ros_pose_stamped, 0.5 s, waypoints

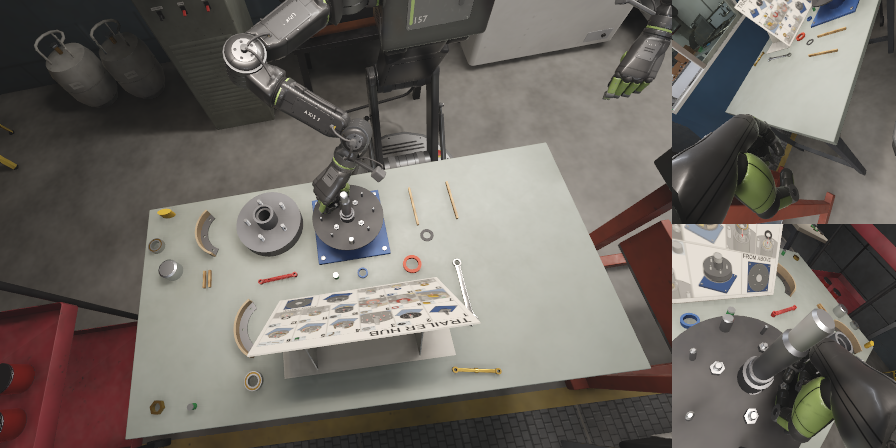R 467 -336 923, 4 2 -100, 49 -87 0, 1, tips 18 35 106, 19 59 107, 6 43 68, -10 40 60, -21 40 54. L 321 397 1016, 0 1 -100, -76 64 0, 8, tips 18 -31 106, 18 -63 108, 7 -43 74, -10 -40 66, -22 -39 60. Base. Camera 893 -296 1761, -41 -5 -91, 13 99 -11
right_pose: {position: {x: 0.4668, y: -0.3355, z: 0.9229}, orientation: {x: -0.967, y: -0.256, z: -0.021, w: 0.007}}
right_gripper: {position: 0.0013}
right_thumb: {thumb_x: 0.0177, thumb_y: 0.0348, thumb_z: 0.1060}
right_index: {index_x: 0.0186, index_y: 0.0588, index_z: 0.1070}
right_middle: {middle_x: 0.0065, middle_y: 0.0434, middle_z: 0.0677}
right_ring: {ring_x: -0.0095, ring_y: 0.0404, ring_z: 0.0600}
right_little: {little_x: -0.0208, little_y: 0.0403, little_z: 0.0544}
left_pose: {position: {x: 0.3215, y: 0.3975, z: 1.0157}, orientation: {x: -0.421, y: 0.907, z: 0.003, w: 0.002}}
left_gripper: {position: 0.0077}
left_thumb: {thumb_x: 0.0177, thumb_y: -0.0305, thumb_z: 0.1064}
left_index: {index_x: 0.0177, index_y: -0.0633, index_z: 0.1079}
left_middle: {middle_x: 0.0066, middle_y: -0.0432, middle_z: 0.0737}
left_ring: {ring_x: -0.0098, ring_y: -0.0398, ring_z: 0.0664}
left_little: {little_x: -0.0216, little_y: -0.0389, little_z: 0.0598}
base: {forward: 0.0000, left: 0.0000, turn_left: 0.000}

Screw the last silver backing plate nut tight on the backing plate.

right_pose: {position: {x: 0.4674, y: -0.3349, z: 0.9229}, orientation: {x: -0.952, y: -0.304, z: -0.018, w: 0.006}}
right_gripper: {position: 0.0059}
right_thumb: {thumb_x: 0.0175, thumb_y: 0.0318, thumb_z: 0.1059}
right_index: {index_x: 0.0173, index_y: 0.0620, index_z: 0.1071}
right_middle: {middle_x: 0.0065, middle_y: 0.0434, middle_z: 0.0686}
right_ring: {ring_x: -0.0095, ring_y: 0.0404, ring_z: 0.0610}
right_little: {little_x: -0.0208, little_y: 0.0403, little_z: 0.0554}
left_pose: {position: {x: 0.3224, y: 0.3977, z: 1.0151}, orientation: {x: -0.421, y: 0.907, z: 0.003, w: 0.001}}
left_gripper: {position: 0.0074}
left_thumb: {thumb_x: 0.0177, thumb_y: -0.0306, thumb_z: 0.1063}
left_index: {index_x: 0.0181, index_y: -0.0625, index_z: 0.1074}
left_middle: {middle_x: 0.0066, middle_y: -0.0432, middle_z: 0.0738}
left_ring: {ring_x: -0.0100, ring_y: -0.0399, ring_z: 0.0662}
left_little: {little_x: -0.0211, little_y: -0.0389, little_z: 0.0591}
base: {forward: 0.0001, left: 0.0000, turn_left: 0.000}
